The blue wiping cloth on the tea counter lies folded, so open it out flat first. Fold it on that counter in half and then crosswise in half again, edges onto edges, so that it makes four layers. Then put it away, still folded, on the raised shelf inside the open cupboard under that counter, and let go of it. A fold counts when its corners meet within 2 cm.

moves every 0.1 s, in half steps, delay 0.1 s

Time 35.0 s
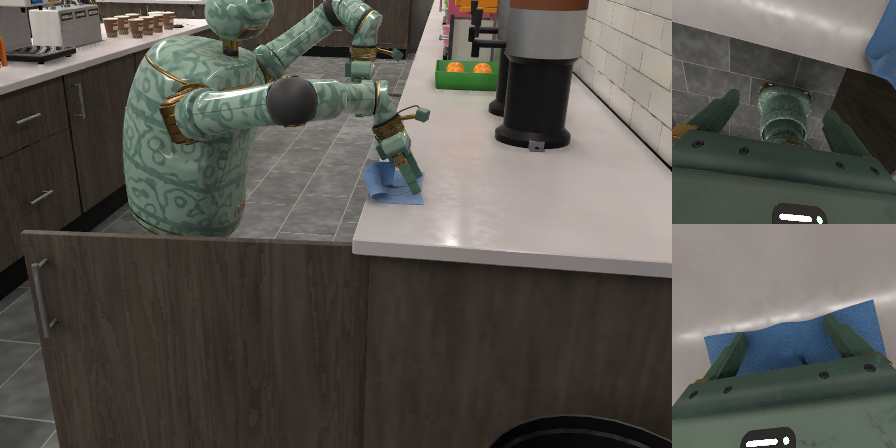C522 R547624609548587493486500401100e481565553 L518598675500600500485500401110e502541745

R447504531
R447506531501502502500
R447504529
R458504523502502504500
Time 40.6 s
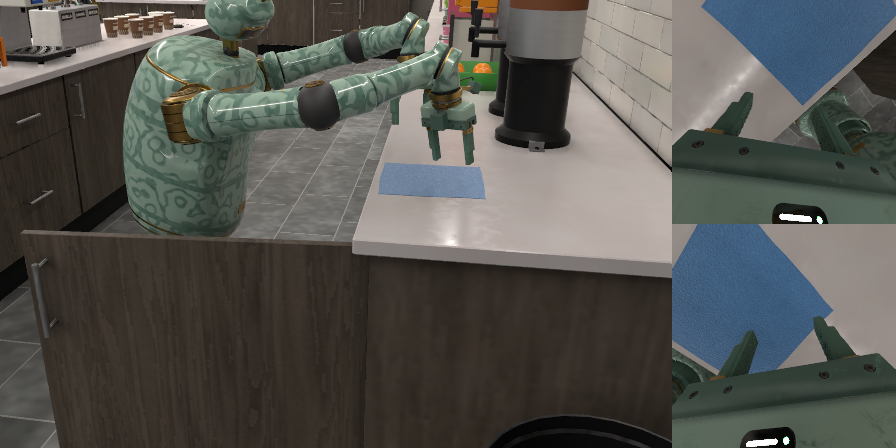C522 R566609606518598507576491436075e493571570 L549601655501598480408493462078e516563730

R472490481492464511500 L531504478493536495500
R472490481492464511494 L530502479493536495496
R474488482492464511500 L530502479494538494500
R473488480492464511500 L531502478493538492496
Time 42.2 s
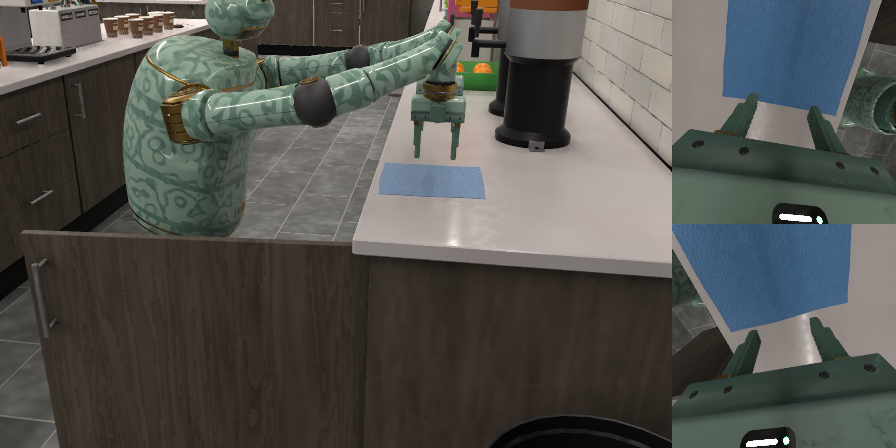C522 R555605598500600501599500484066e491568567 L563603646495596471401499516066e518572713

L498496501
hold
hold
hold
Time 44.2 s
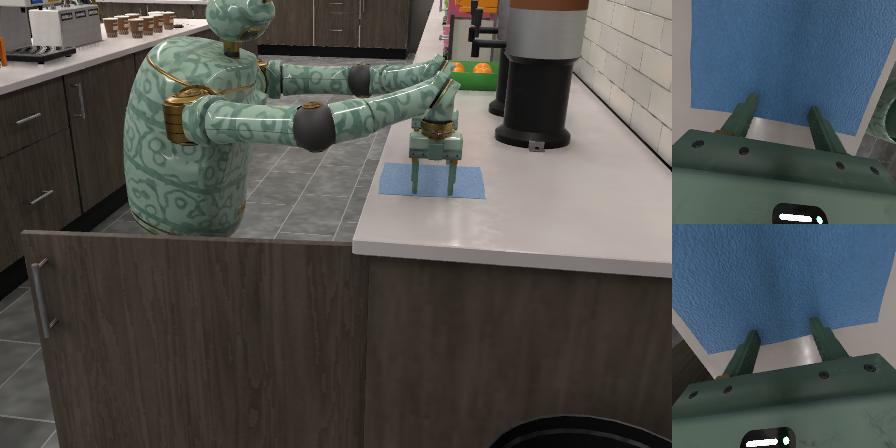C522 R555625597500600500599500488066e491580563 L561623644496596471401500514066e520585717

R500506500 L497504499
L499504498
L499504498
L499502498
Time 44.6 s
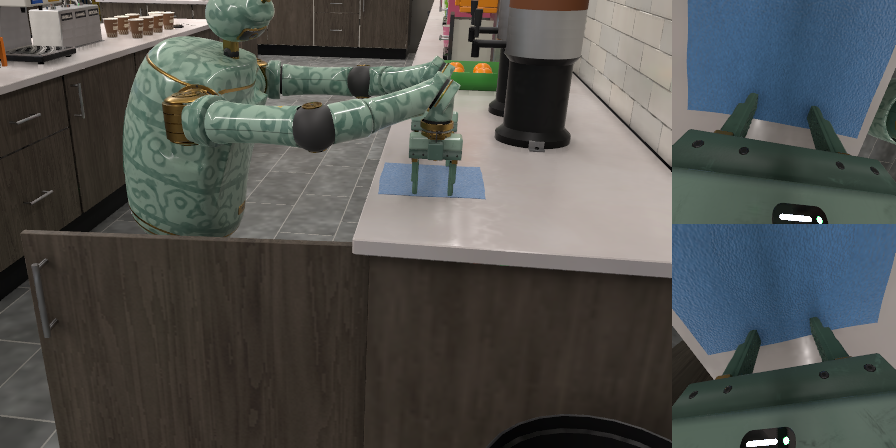C522 R555625597500600500599500488066e491580563 L561625644496596471401500514066e520586717

R497506499
L500500500
hold
hold
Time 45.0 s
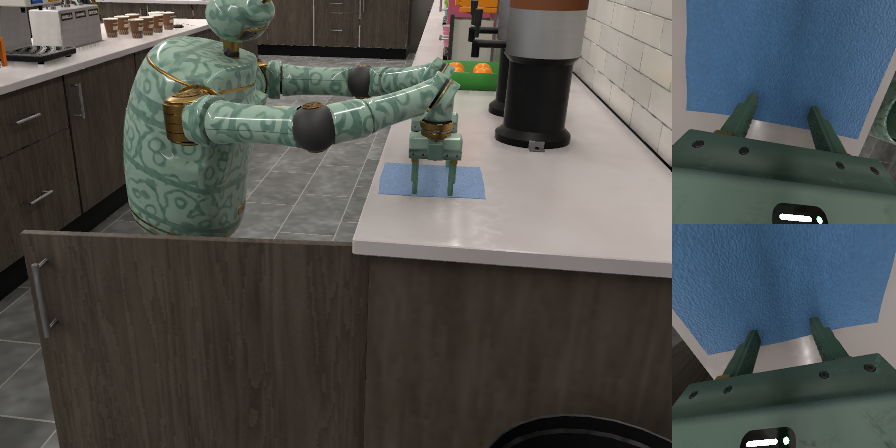C522 R555625597500600500599500488066e491580563 L561625644496596471401500514066e520586717

L499502498
L499504498
L499506498
R500504500
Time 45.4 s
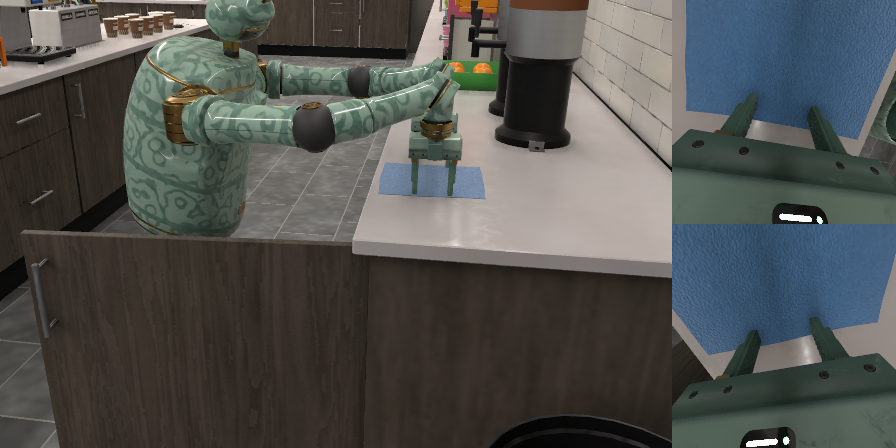C522 R555625597500600500599500488066e491580563 L561625644496595471401500514066e520586716

R500506500
hold
hold
R500506500500500500495 L501506497499500498495
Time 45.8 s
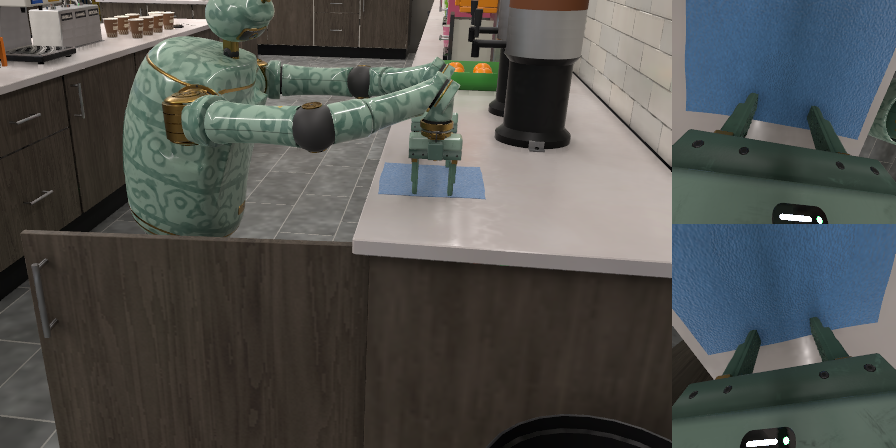C522 R555625597500600500599500488066e491580563 L560625644496596471401500514066e520586716

R502504499 L504506498
R506504499500500500493 L506506499502500499491
R508506498 L508506498
R506506499500500500492 L508506498499500498492
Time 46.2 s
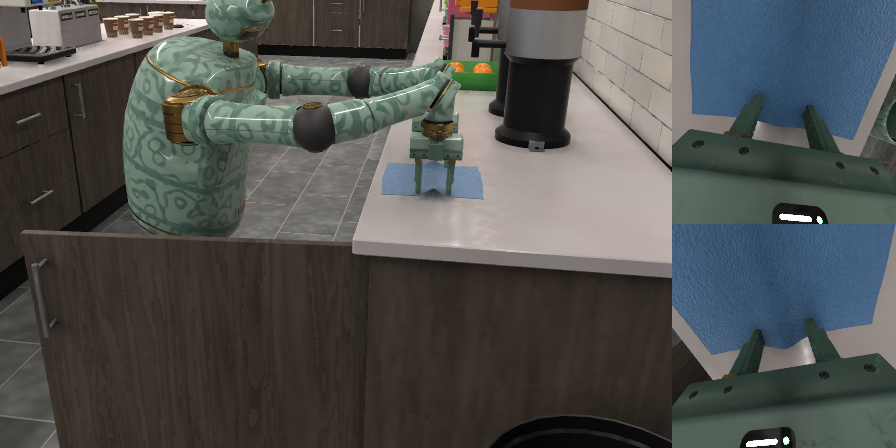C522 R555625597500600500599500488054e491580564 L561625644496596471401500514054e520586715

R506506499 L507506501
R507506501500500500490 L507506501500500500490
R507506501 L509506500
R506506499500500500490 L509506500502500499490
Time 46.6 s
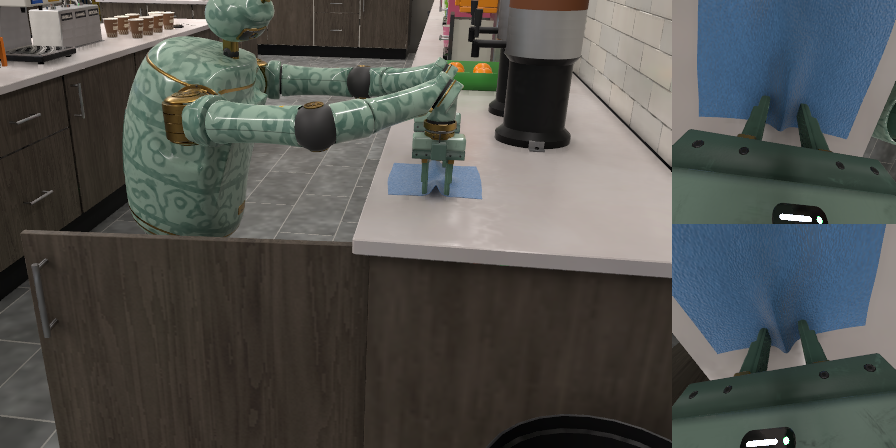C522 R557625597500600500599500488037e492580565 L562625643495595470401500514037e520586714

R506506499500500500490 L509506500501500497490
R506506499500500500490 L508506498501500497490
R508506498500500500490 L506506499500500500490
R508506498500500500492 L506506499500500500491
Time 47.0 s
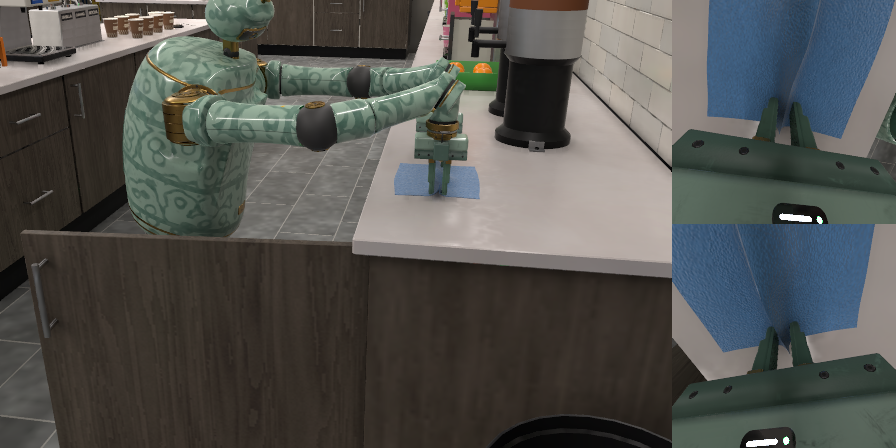C522 R558625597500600500599500488017e492580566 L564625643496595471401500514017e520586713

R506506499500500500492 L509506500500500500492
R506506499500500500495 L509508500500500500495
R508506498 L509508500
R508506498 L507506501
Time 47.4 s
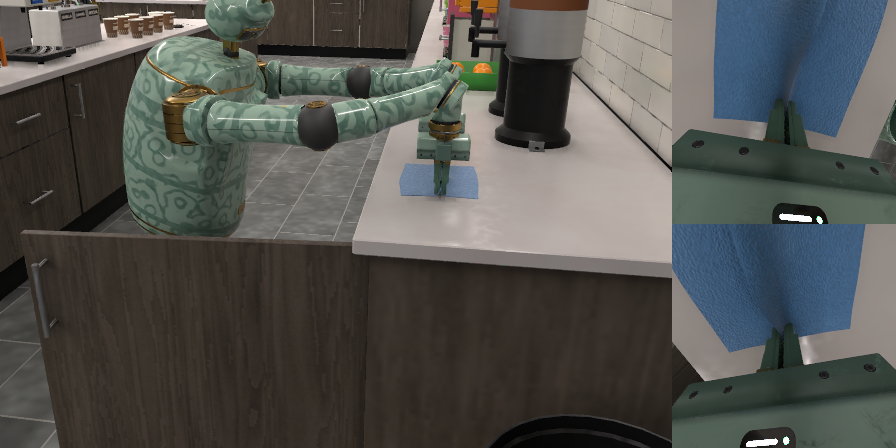C522 R559625596500600500599500488003e493580567 L565625643496595470401500514003e520586712

R506506499 L509506500
R506506499
hold
hold
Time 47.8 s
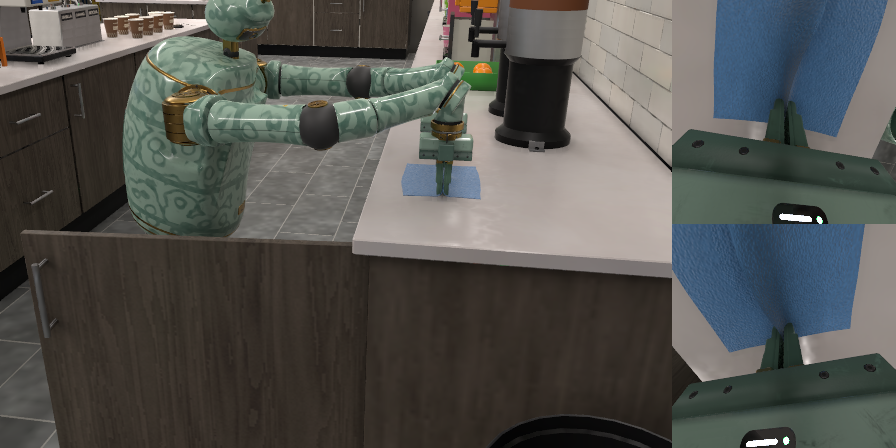C522 R560625596500600500599500488003e493580568 L566625643496595470401500514003e520585711

hold
R509478500498500496500 L509478500500500496500
R515448499498500492500 L517448498500500491500
R516428500499500489500 L517428498499500489500
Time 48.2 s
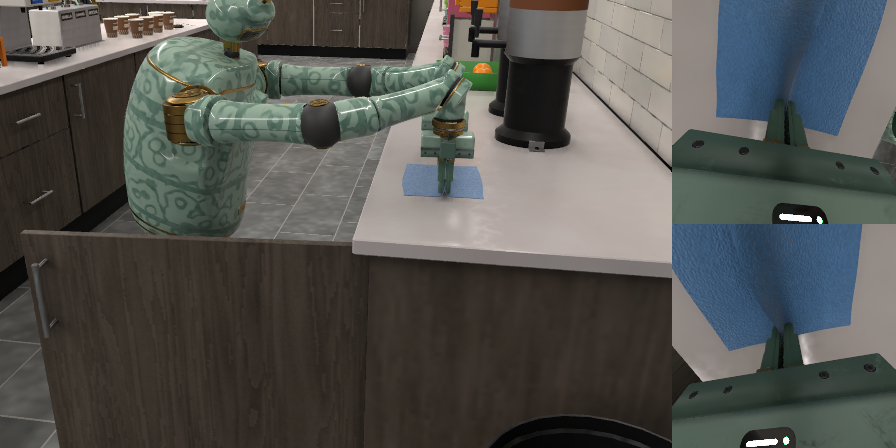C522 R562622596502600499599498488003e494580569 L568622643497595470401502514003e520585711

R515426499499500489500 L512428498499500489500
R518434499498500488500 L517436498500500487500
R520446498499500485500 L521446497499500485500
R523458496498500476500 L523456496498500476500
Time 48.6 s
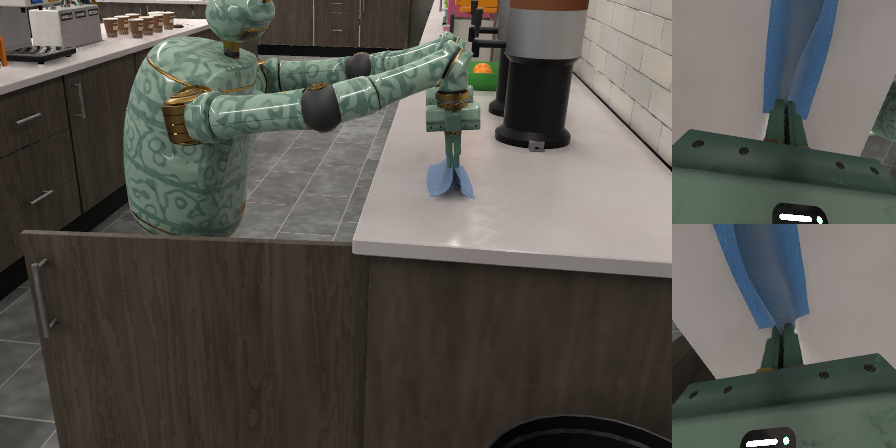C522 R566608596510599498599490488003e494572572 L571608642506595470402510514003e519576708

R526468497496500468500 L525468496495500466500
R528476496495500462500 L526476497495500462500
R528480496495500462500 L527480499495500462500
R523482496496500463500 L524482498496500463500
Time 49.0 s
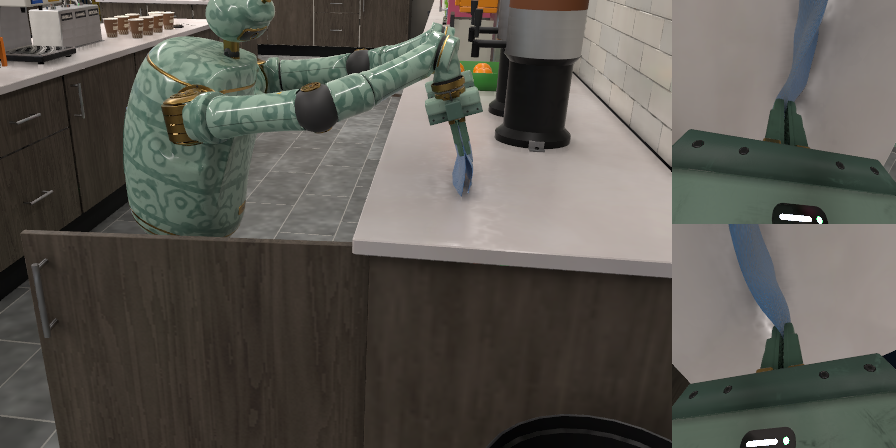C522 R571601595533594495593466489003e492571567 L577602642528590467407534514003e519575712

R518488499496498463500 L517486498496500463500e502506538
R501504502497498470500 L500502500497500470500
R483520502498500476500 L483518502496500477500
R471532502499500482500 L472532504498500483500
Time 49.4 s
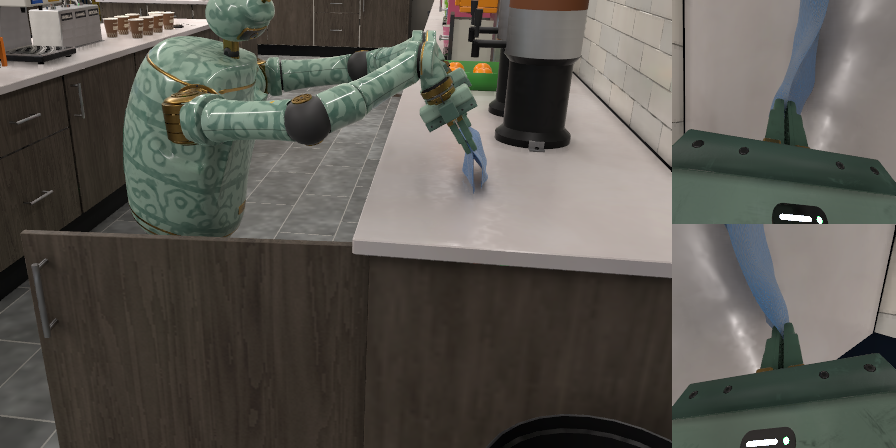C522 R573601595557582493582443491003e486577556 L579601641550579465419557512003e520578723

R465536503499500485500 L466538505499500485500
R459534504498500488500 L461536503497500486500
R457532505499500489500e473516467 L457534505499500489500
R457534505500500491500e472514470 L457532505500502491500
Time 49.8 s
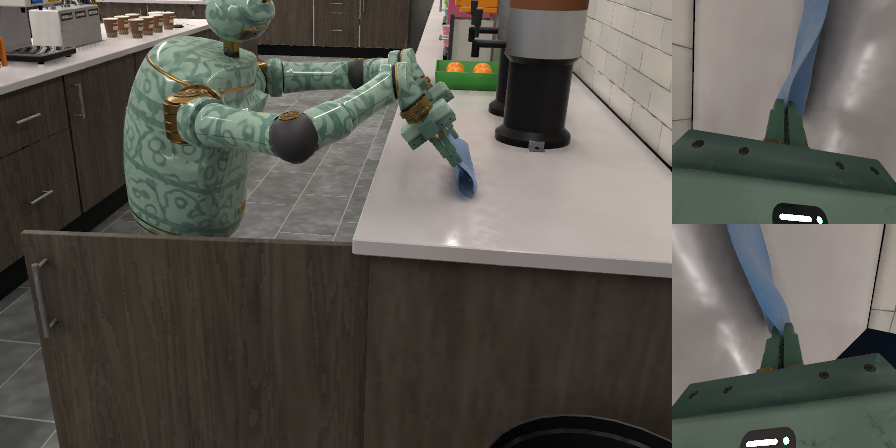C522 R565609596565576492575434491003e480582548 L571609642558573464425566511003e520584730

R455532504499500494500 L457530505499500494500
R455528504500500496500 L455528504500500496500
R455528506500500496500 L455528506500500496500
R457524505 L455526506
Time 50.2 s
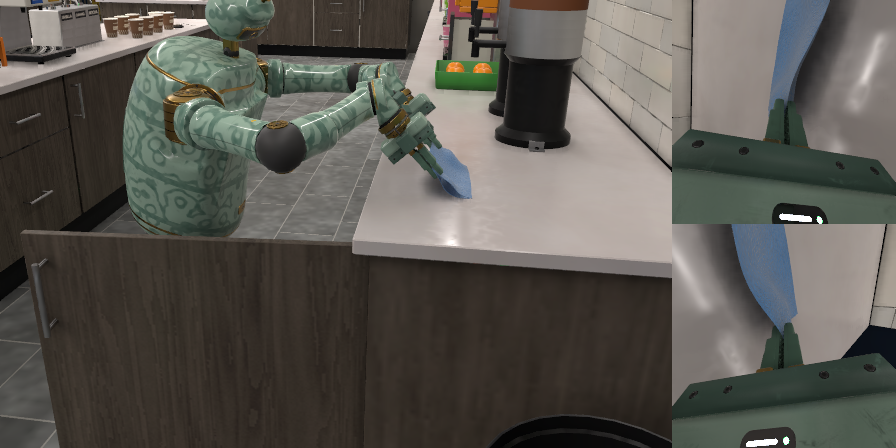C522 R557615597568573492572431491003e476584544 L563615643561570463428569511003e519587734

R455522504 L455524506
R455522504 L455522504
R455522504 L455522504
R455522506 L455522506
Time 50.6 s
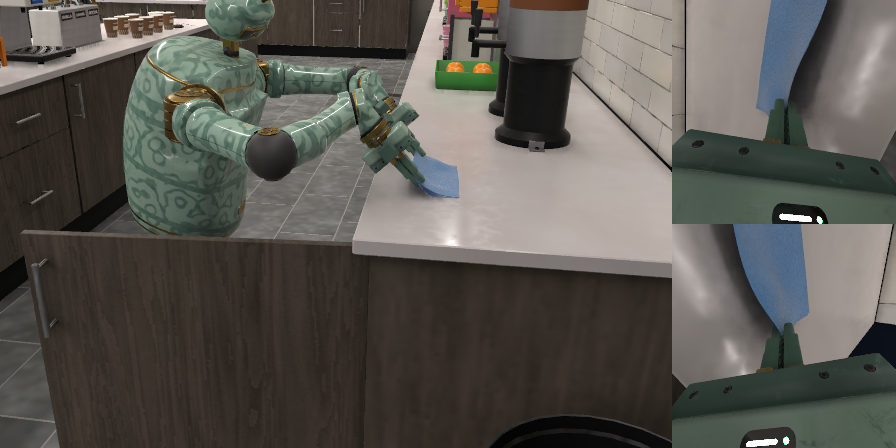C522 R547620598569572492571431492003e472587541 L553620644562569463429569511003e518590736

R459520504 L460520506
R474510503 L474512503
hold
R498500501
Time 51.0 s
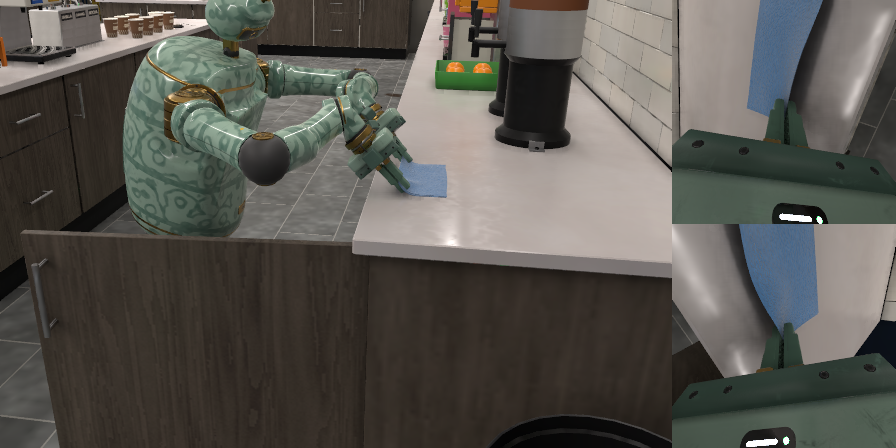C522 R540623598569572492572431492003e469588538 L546623645562569463429569511003e518591737

hold
hold
R498498501500500500510 L498496501500500500510
R496496500500500500509 L494496501500500500509
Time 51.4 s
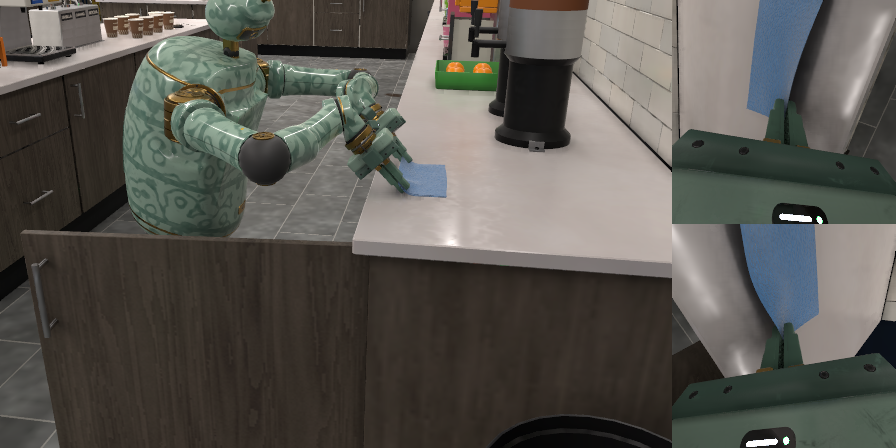C522 R540623598569572492572431492003e469588538 L546623645561570463428569511003e518591737

R492494502 L492496502
R488496502499500503503 L489498501501500502503
R483496502500500509500 L482496501502500508500
R474498503501500515500 L474498503501500515500
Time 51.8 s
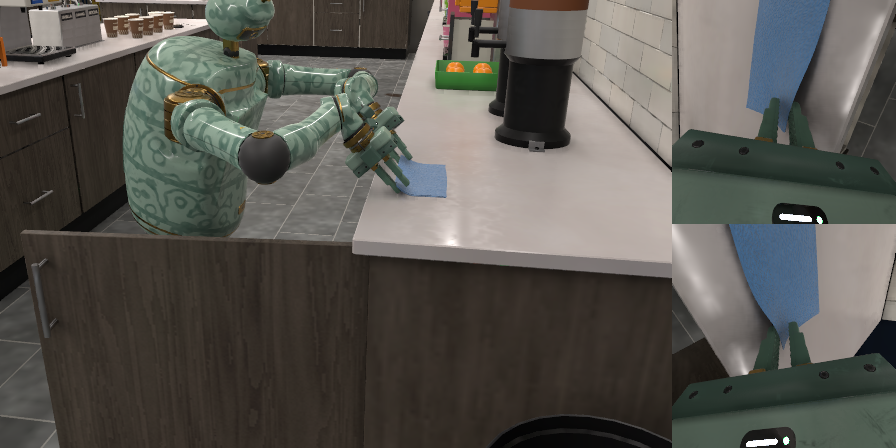C522 R539622599567573492573432492014e469588538 L545623645561570463428568511014e518591737

R465496503503500521500 L466496505503500521500
R463494504503500526500 L462494505503500526500
R468486504503500530500 L465486503505500529500
R472476504504500532500 L474476503504500532500
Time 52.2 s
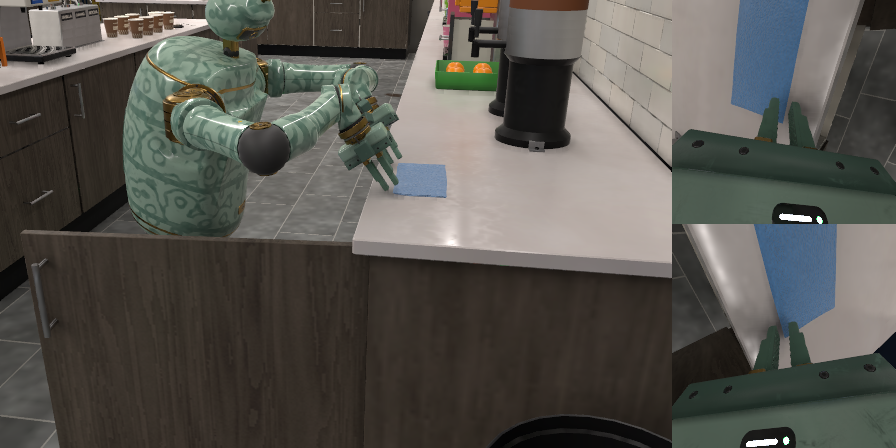C522 R532621599555583494583445490014e469584538 L538622646548580465417555512014e518587737

R480462502504500532500 L481462503504500532500
R486456503504500532500 L486456503503500530500
R493470504503500521500 L491470500502500520500
R496488502
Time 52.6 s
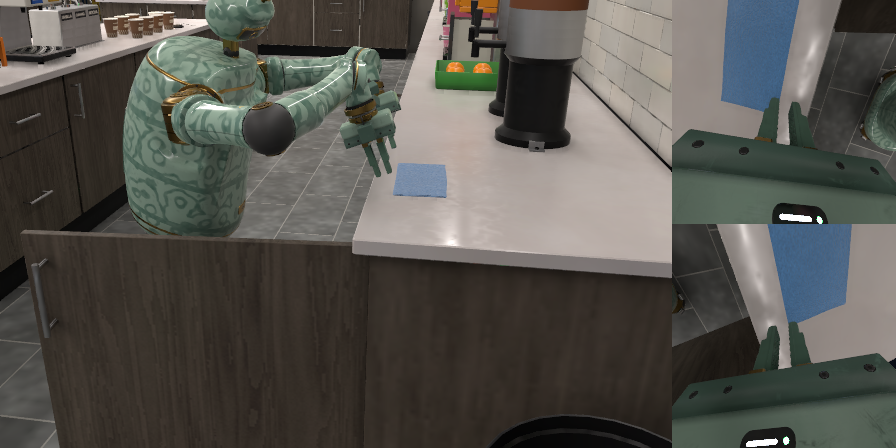C522 R528614600534594496593465489014e471575541 L534614647529590467407535513014e518579736

L499498498501500502500
hold
R500498500
R500498500 L498498501
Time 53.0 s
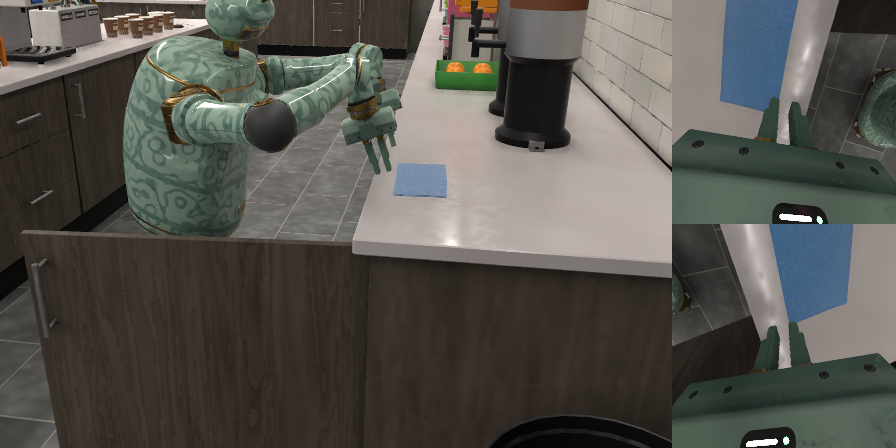C522 R528614600533594496594467489014e471574541 L534614647528590467407533513014e518578735

R498488501e496486500 L498490501e495484503
R496472500499500498500e490468503 L496474502e489462504
R494456501e487454505 L494456501499500498500e483446502
R496448500e486450508 L496446500e480442502
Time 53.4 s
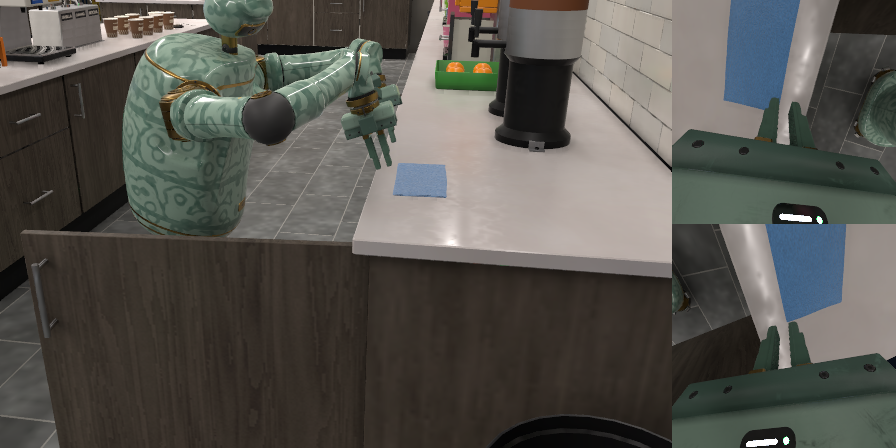C522 R528609600534594496593466489014e470570542 L534610647528590467407534513014e517574736

R498446501e486448508 L498446501e479442500
R498450501e486452508 L498450501e481448499
R500454500e486454508 L498454501e481452499
R500454500e488454507 L500454500e483452498
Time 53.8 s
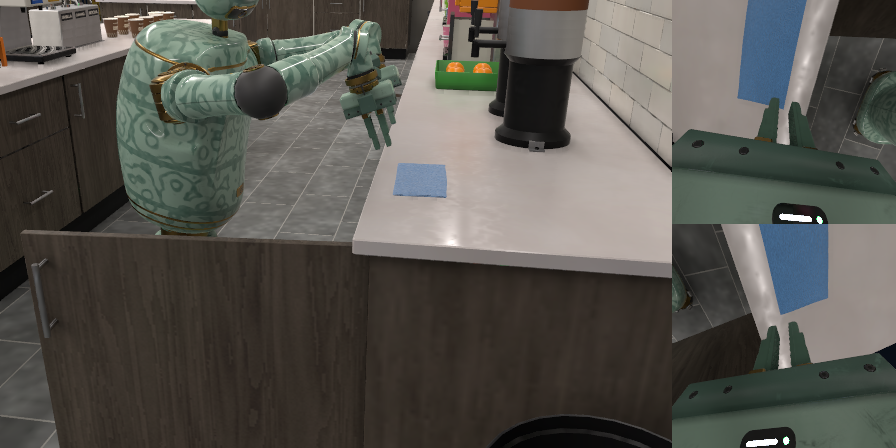C522 R528598600534594496593466489014e468559543 L533599647528590467407534513014e513562736

R500460500e488458507 L500458500e486456499
R498466501e489464506 L500466500e486464499
R500462500e489462506 L500464500e486462499
R500460500e489462506 L500462500e486460499
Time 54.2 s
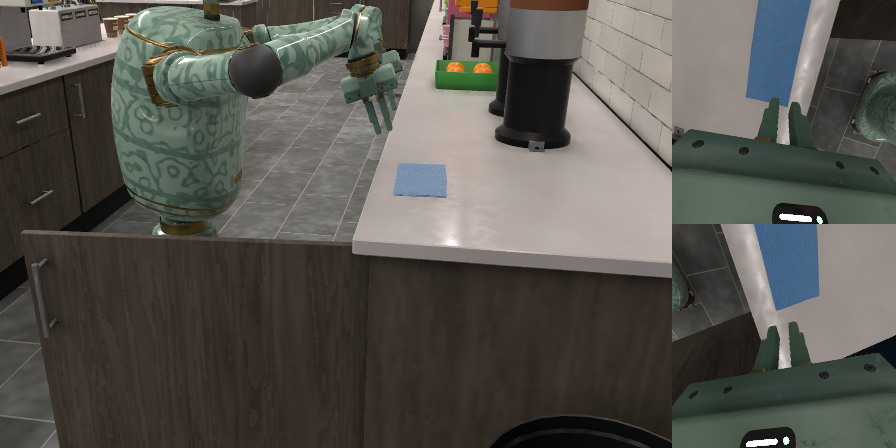C522 R528590600534594496594466489014e465550545 L534590647528590467407534513014e510552736

R500472500e492468507 L500472500e487468498
Re496482505 Le492482498
R502500499501500502500
hold
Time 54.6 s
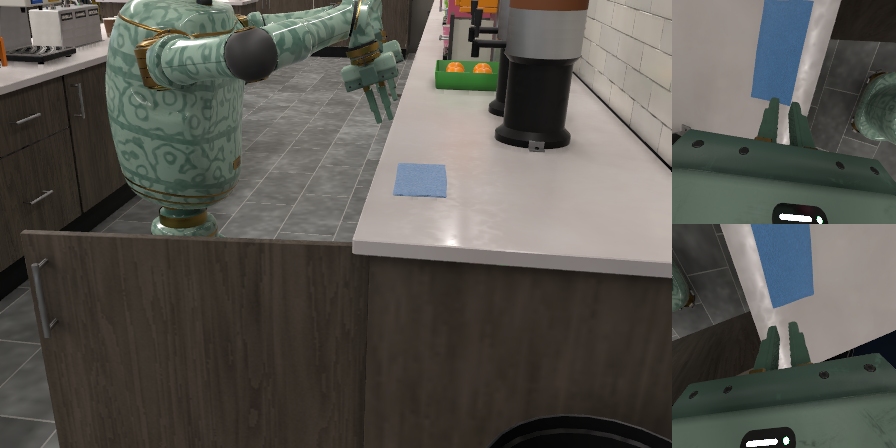C522 R528585600533594496594466489014e464544546 L534586647528590467407534513014e507546735

hold
R498494501
R496496502499500498507
R503500505503510501500 L493494515502500504500
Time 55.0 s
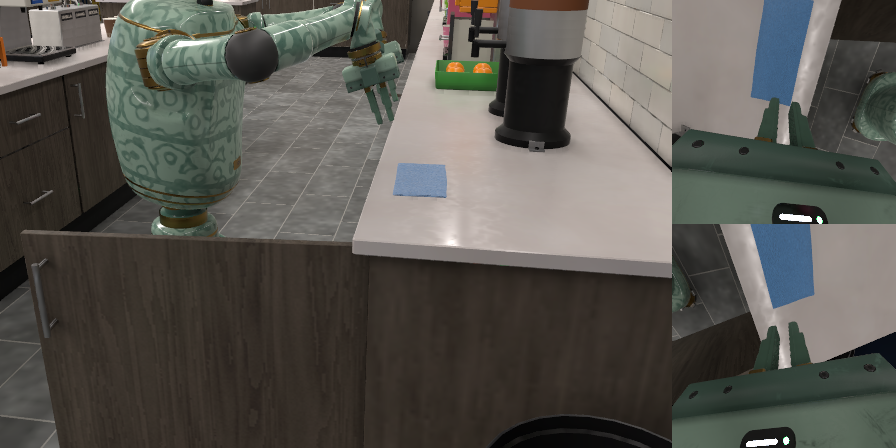C522 R528586600533594496594467489016e464544546 L534586647528590467407534513014e507546735

R513506511505524504507 L484490538501500506500
R518510515505532504500 L478486551499500507500
R519510517506536503507 L477486554500500509500
R518508515507536505500 L476486552502500508500
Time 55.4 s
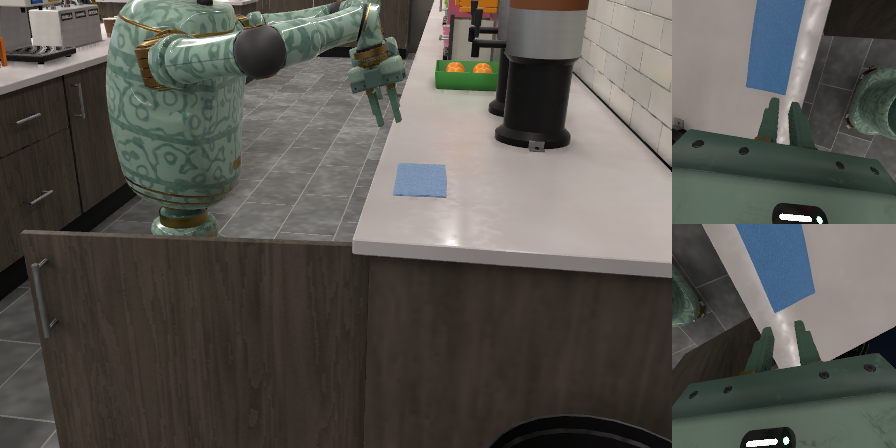C522 R531587602530595493591470471036e467543550 L531584655524591467406530513014e506545742

R517510514507534505507 L476486552502500508500
R518510515506534503500 L476486552502500508500
R516510516506534503508 L476486552502502508500
R516508516507534505500 L476486552502502508500
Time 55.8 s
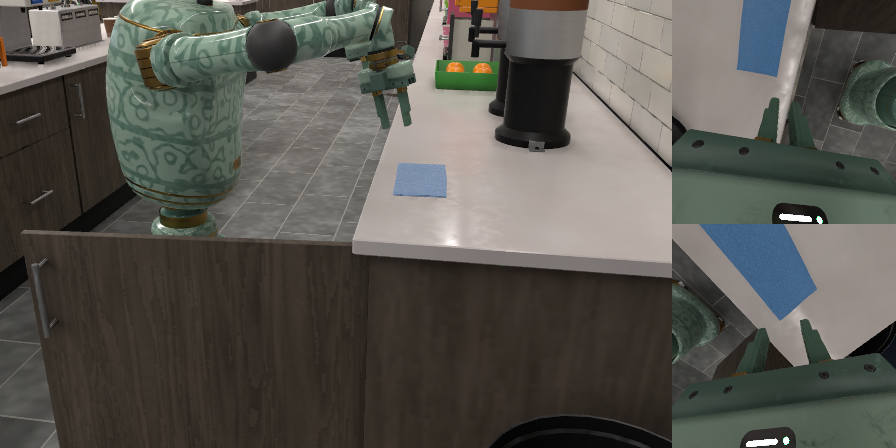C522 R535590606524597491581475447051e472541556 L526581666519593468404525514014e502543752

R518510515507536505507 L476486552500500509500
R518510515507534505500 L476486552500500509500
R518510515505534504507 L476486552502500508500
R518508515506534503500 L476484552502500508500
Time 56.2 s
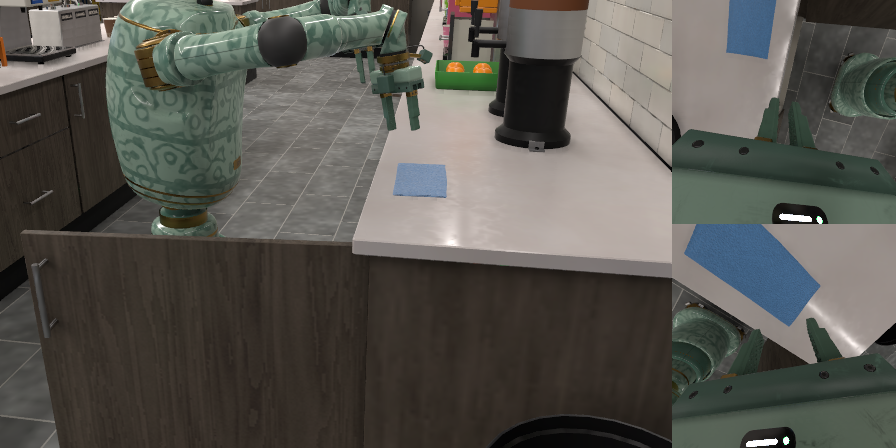C522 R539592609518598491566481427065e476540562 L521579677514594468403519514014e497542761

R518508515506534503507 L476486552502500508500
R516510516507534505500 L478486551502500508500
R517510518507534505507 L478486551502500508500
R519510517507534505500 L476486552500500509500
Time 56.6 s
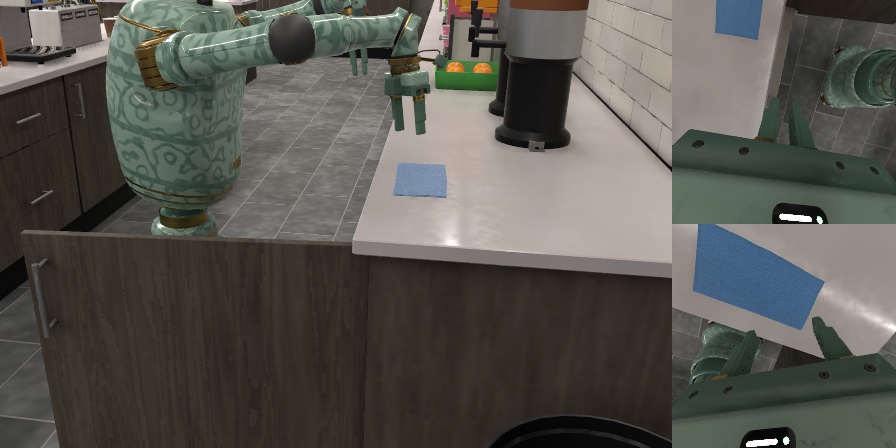C522 R543595612512599492545488411079e480540569 L516576688509595469402514514014e491541770

R519510517506534503508 L476486552500500509500
R519510517506534503500 L477486554502500508500
R516510516507534505507 L477486554502500508500
R518510515507534505500 L476486552502500508500
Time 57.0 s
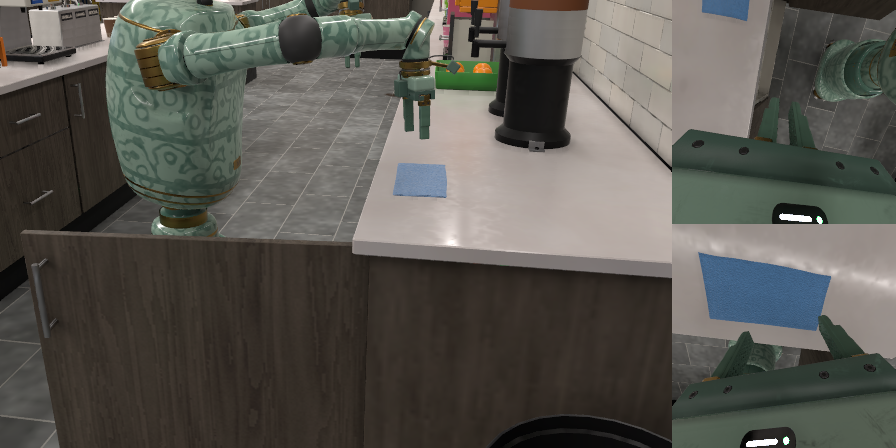C522 R548598616506600495518494402093e484541578 L511573701503595470401507514014e482542780

R519510517505534504507 L476486552502500508500
R517510518505534504500 L476486552502500508500
R517510518506534503500 L478486551502500508500
R513506511505524502500 L483490536501502506500
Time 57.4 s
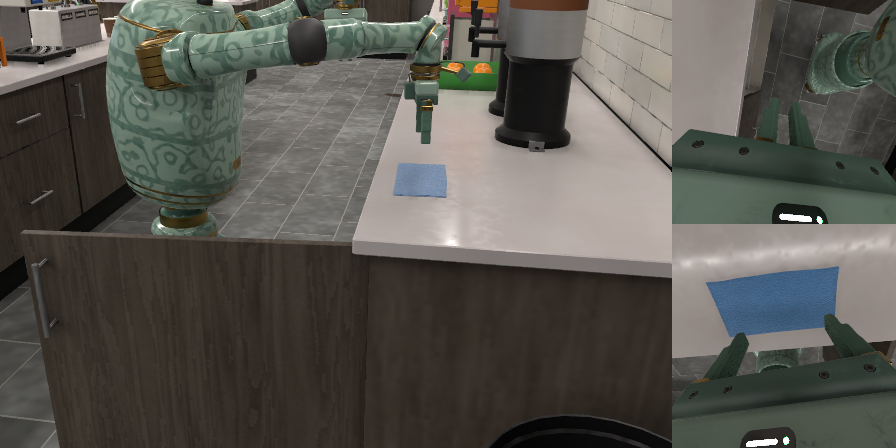C522 R551600620501600498496498400100e486543585 L507570710498596470401502514014e476542785

R505502504503510501500 L493496515
L496498502501500502500
hold
hold
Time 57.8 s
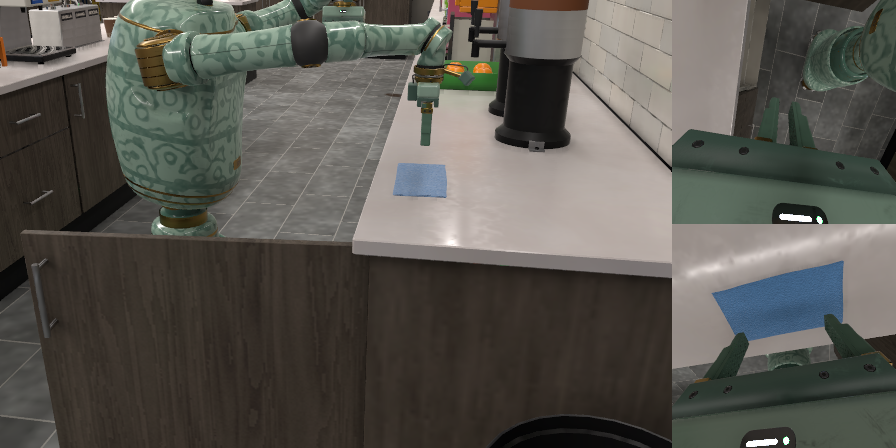C522 R552600621501600500488500401100e487544588 L505569713496596471401500515014e473543787

R499524503
R497558506 L500500500
R495580507
R496580505500502500500
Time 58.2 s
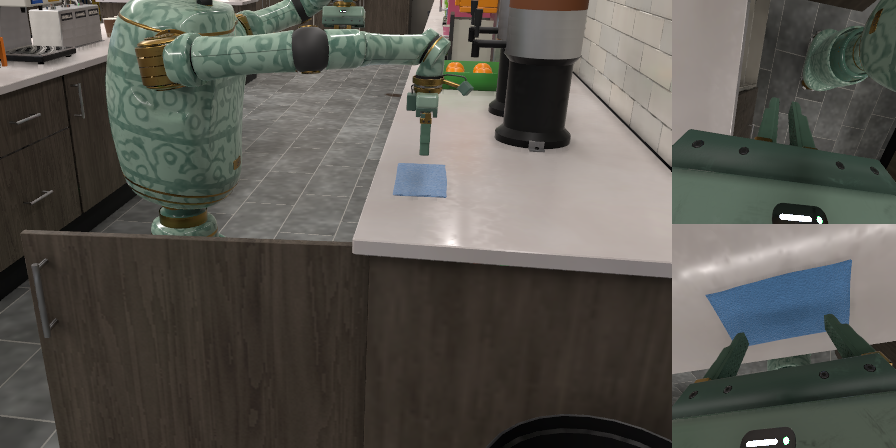C522 R552608622500600500488500401100e487547588 L505570714496596471401500515014e473543787

R496564505
R497542504
R498532501
R500528500e501510506
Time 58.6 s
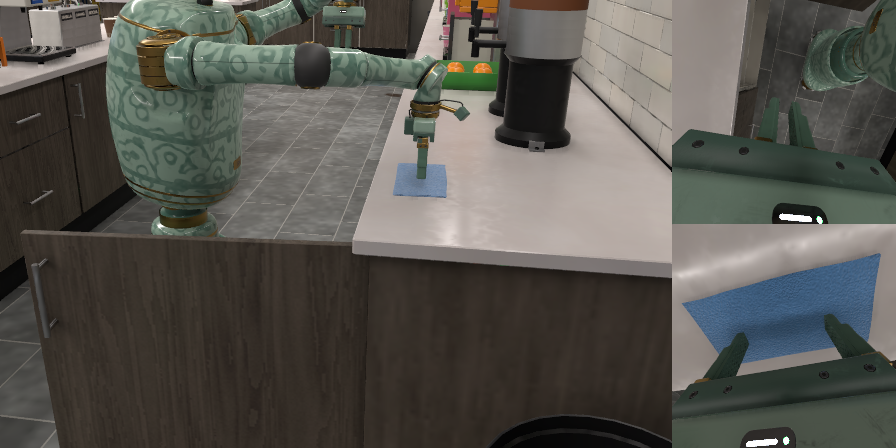C522 R552621622500600500487500401100e488555588 L505570714496596471401500515014e473543787

R500520500
R500506500
hold
hold
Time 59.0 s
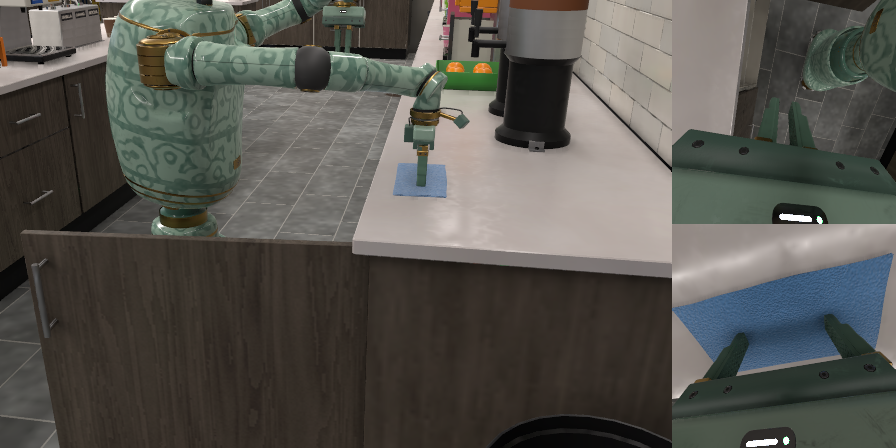C522 R552625622500600500487500401100e488556589 L505570714496596471401500515014e473543787

R497500499
R497502499
R500504500
R500506500
